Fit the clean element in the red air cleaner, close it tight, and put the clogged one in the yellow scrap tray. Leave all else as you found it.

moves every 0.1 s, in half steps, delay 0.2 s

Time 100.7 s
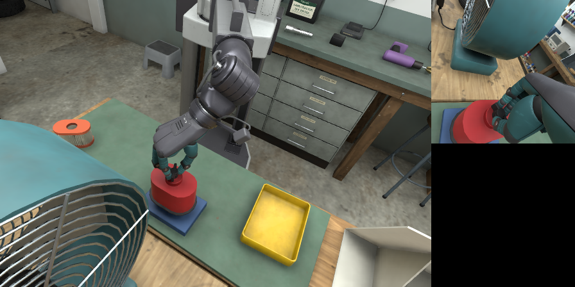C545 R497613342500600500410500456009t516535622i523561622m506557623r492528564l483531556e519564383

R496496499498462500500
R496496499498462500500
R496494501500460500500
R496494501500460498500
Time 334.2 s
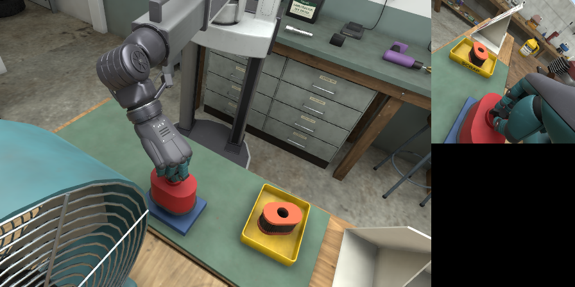C545 R496614341501600500572500430009t514535622i523559622m506560622r492528565l483531557e480564382

R498498500500538502500t503520491i498491497m499491496l500500501
R498498500498538502500
R498498498498538500500
R498498498500538500500
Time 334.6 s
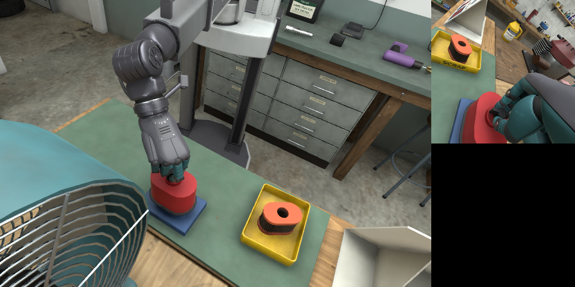C545 R496614342500600500550500413009t515536622i523559622m506560622r492529564l483531556e485564388

R496498497500538500500
R498498500500540500500
R498498500500540502500
R498498500500538502500
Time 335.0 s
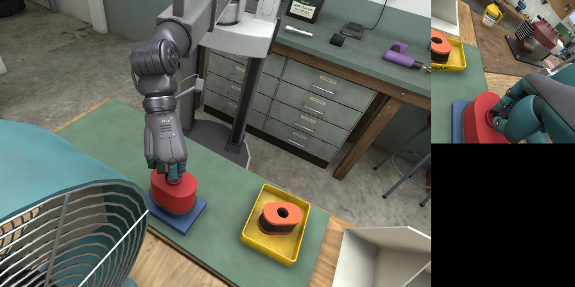C545 R496614342501600500524500403009t515535622i523559622m506560622r492529564l483531556e491564392

R498498500500538500500
R498498500500538500500
R498498500500538500500
R498498500500538500500
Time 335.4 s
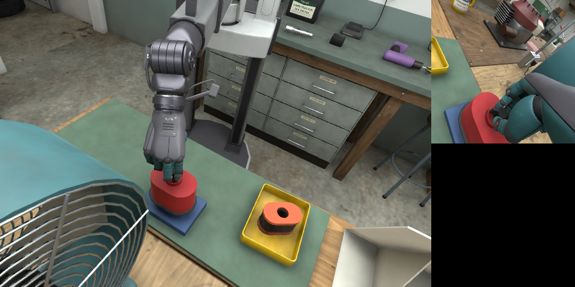C545 R497614342501600500496500400009t515536622i523559622m505560622r492529564l483531556e498564394

R498498500500538500500
R498498500500538502500
R498498500500538502500
R498498500500538500500
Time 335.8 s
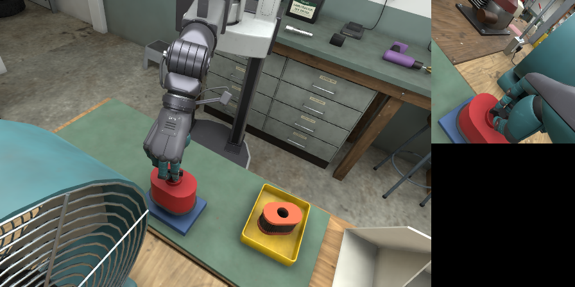C545 R497614342500600500469500405009t515536622i523559622m505560622r492529564l483531556e504564394

R496498499500538500500
R496496499502538500500
R496498499502540500500
R496498499500540500500
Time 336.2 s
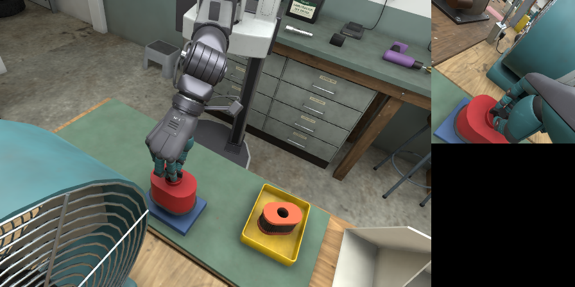C545 R497614342500600500444500417009t515536622i523559622m505560622r492529564l483531556e510564392

R498498500500538500500
R498498500500538500500
R498498500500538500500
R498498500502538500500
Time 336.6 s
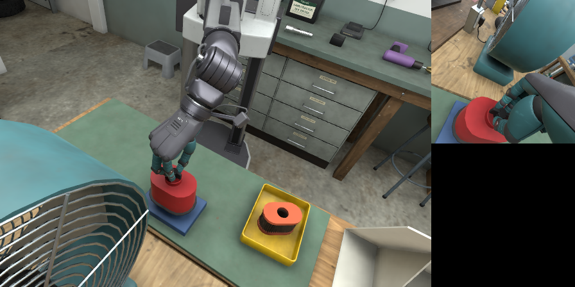C545 R497614341500600500423500436009t515535622i523559622m505560622r492529564l483531556e516564387

R498498500502538500500
R498498500500538500500
R498498500500538500500
R498498502502538500500
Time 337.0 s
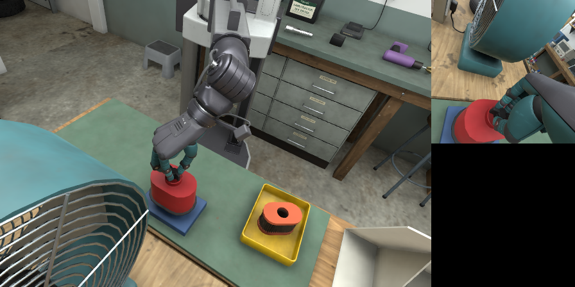C545 R497614341500600500408500460009t515536622i523559622m505560622r492529564l483531556e520564381

R496498501502538500500t502519492
R496498499500538500500
R498498500500538500500
R498498502502538500500
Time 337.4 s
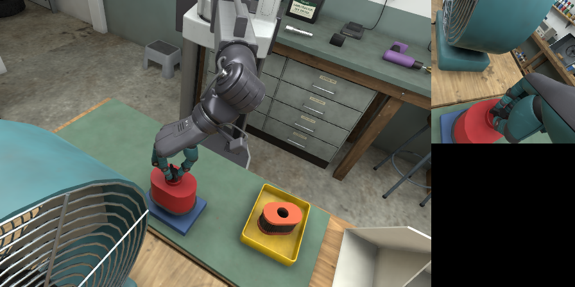C545 R497614341500600500401500483009t515536622i523559622m505560622r492529564l483531556e522564376

R498498502502538500500
R498498502500538500500
R498498502500538500500
R498498502500538498500
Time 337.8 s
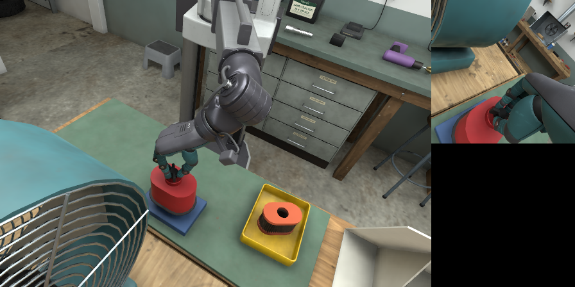C545 R497614341500600500401500514009t515536622i523559622m506560622r492529564l483531556e524564366

R498498502502534498500
R498498502502526500500
R498498502500518500500
hold
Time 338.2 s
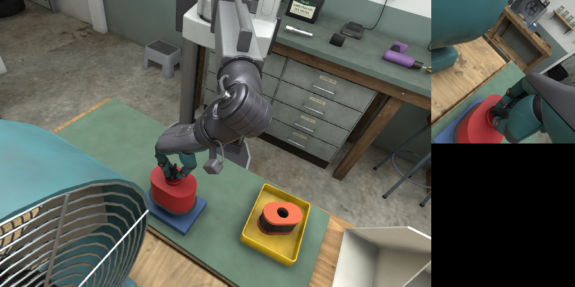C545 R497614341500600500407500538009t515536622i523559622m506560622r492529564l483531556e523564359

hold
Rt501514494i499493498m500493497r500500499
Rt500505498i500498499m500498499
Rt500499500i500501500m500501500r499500500l499500500
Rr499500500l500500499
Ri500501500m500501500r500500499l501500500
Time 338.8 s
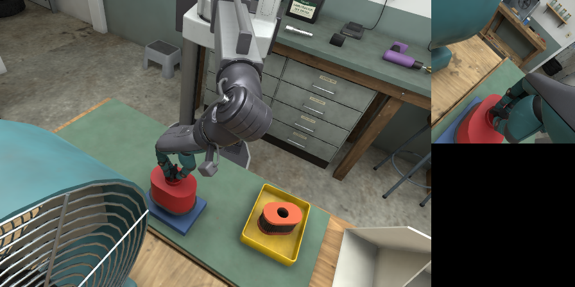C545 R497614341500600500409500541010t515534622i523560622m506560622r492529564l483531556e523564358

Rt500500499i500501500m500501500r501500500l501500500
Rt500498500i500503500m500503500
Rt500492499i500509500m500507500r500500503l500500502
Rt500488500i500512501m500510500l500500508
Rt500487500i500514500m500512500r499501509l500500511
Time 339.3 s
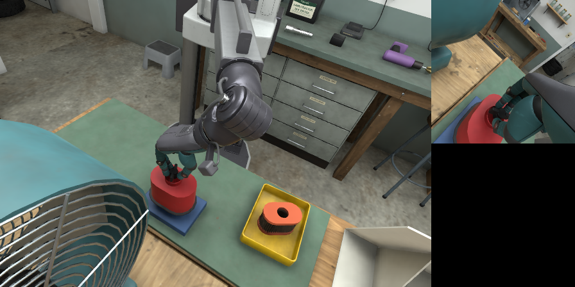C545 R497614341500600500409500541018t515531622i523564622m506564622r492529565l483531556e523564358

Rt500488501i500513501m501512501l500500506
Rt500490500i500512500m501511500r500501504l500500505
Rt500493500i500507500r500501503l500500504
Ri500502500m500504500r500501503
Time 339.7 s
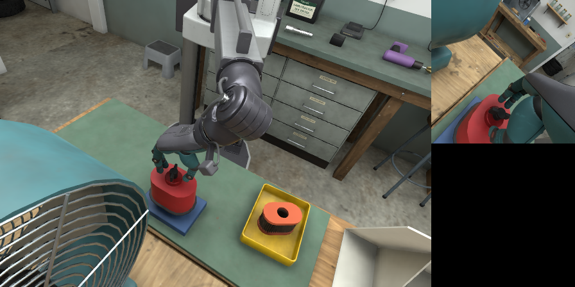C545 R497614341500600500409500541049t515516622i523581623m506579623r492530574l482531565e523564358

R498500500500498500500i500499500l500501502
R496500499500488500500r500501502l500501502
R496500499500476500500l500501502
R496498499500458500500l500501502
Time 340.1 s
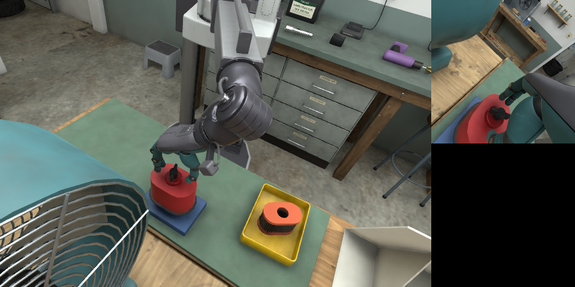C545 R497614341500600500407500538055t515513622i523583623m506583623r492531577l482531568e523564359

R498498500500442500500l500501502
R500498502500434500500
R500500502498432500500
R498500502498432500500
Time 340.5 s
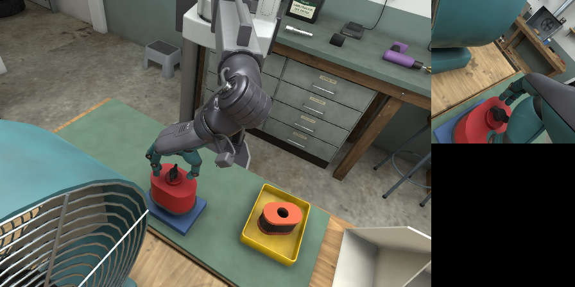C545 R497614341500600501400500501055t515512622i523583623m506583623r492531578l482532570e524564369

R498498502498432500500
R498498502498434500500
R496498499498434500500
R496500499498432498500
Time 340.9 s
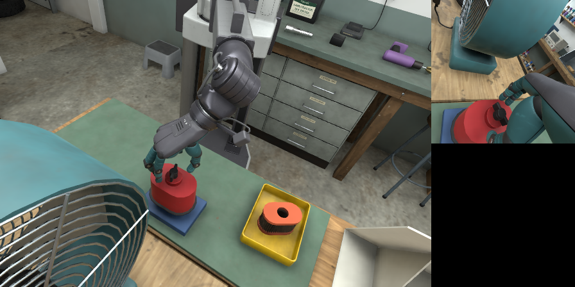C545 R497614342500600501411500454055t515512622i523583623m506583623r492531578l482532570e520564382

R496500499498432498500
R498500502498434500500
R498498500498434500500
R498498500500432498500
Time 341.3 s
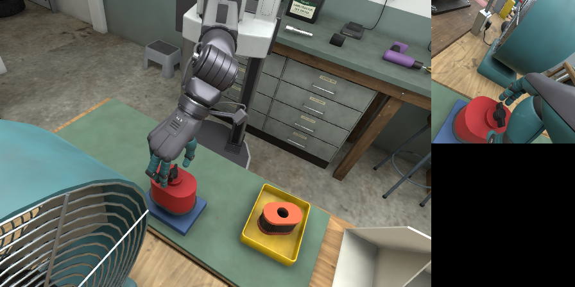C545 R496614341500600500443500418055t515512622i523583623m506583623r492531578l482532570e511564391

R496500499500432498500
R498500500498432498500
R498500500498434498500
R496500499498434498500
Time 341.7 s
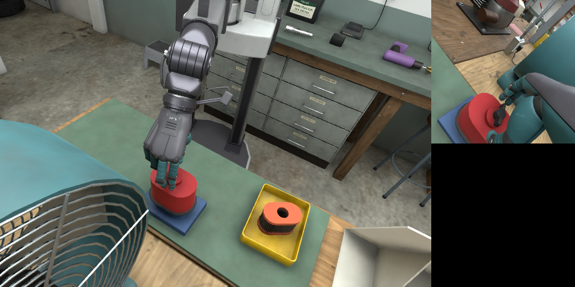C545 R497614342500600501488501401055t515512622i523583623m506583623r492531578l482532570e500564394

R498500500500432498500
R498498500500432498500
R496498497500432498500
R498500498500432498500
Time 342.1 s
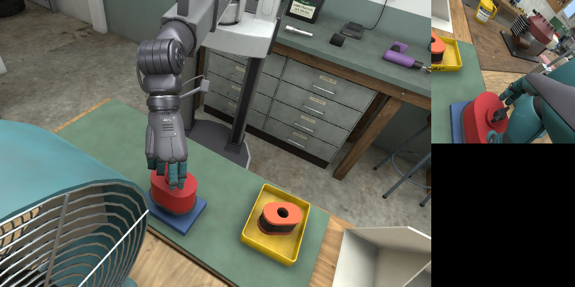C545 R497614342499600500535500406055t515512622i523583623m506583623r492531578l482532570e489564391

R498500500500432498500
R498500500501432496500
R496500499500436498500
R496500497500446498500
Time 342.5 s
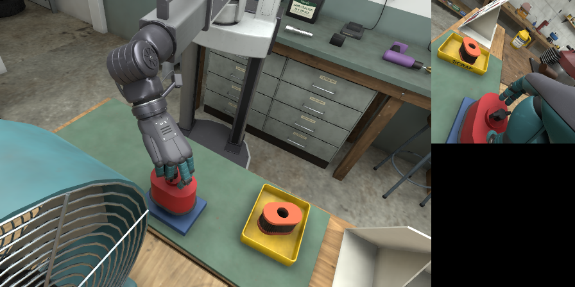C545 R497614342500600500575500434055t515512622i523583623m506583623r492531578l482532570e480564381

R498498500502458498500
R498498500502470498500
R498500500502480498500
R498500498500490500500
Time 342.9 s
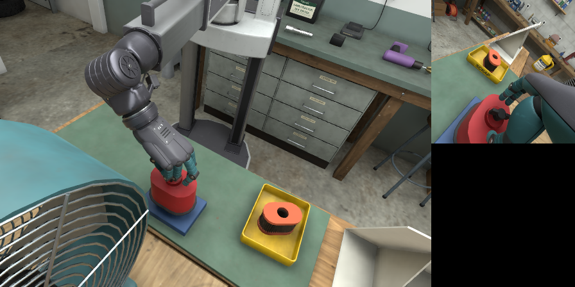C545 R496613341500600500592500461055t515512622i523583623m506583623r492531578l482532570e476564373

R498500500500496500500
R498500500
hold
Rt500501500i500498500m500498500
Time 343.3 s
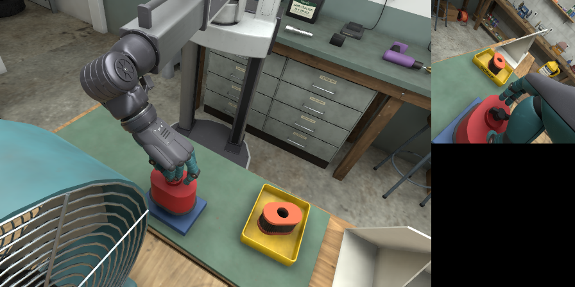C545 R496614341500600500594500466055t515512622i523583623m506583623r492531578l482532570e475564371

Rt500504500i500495500m500495500
Rm500495500
Rt500504500i500495500m500495500
Ri500495500m500495500
Ri500495500m500495500
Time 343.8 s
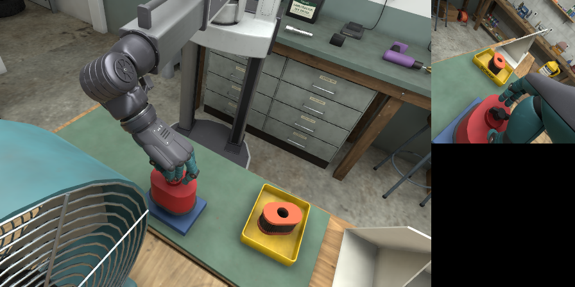C545 R496614341500600500594500466048t515516622i523578623m506578623r492531578l482532570e475564371

Rt500502500i500495500m500495500
Rt500502500i500495500m500495500
Rt500503500i500495500m500495500
Rt500504500i500495500m500495500
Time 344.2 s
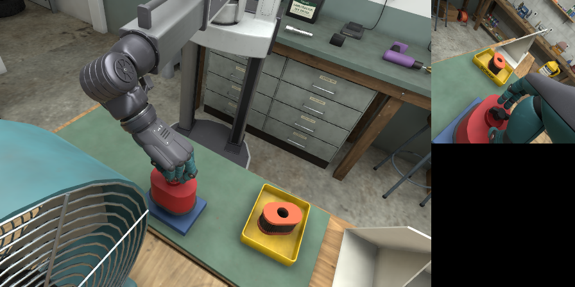C545 R496614341500600500594500466039t515518622i523572623m506572623r492531578l482532570e475564371

Rt500505500i500495500m500495500
Rt500505500i500495500m500495500
Rt500505500i500495500m500495500
Rt500505500i500494499m500495500
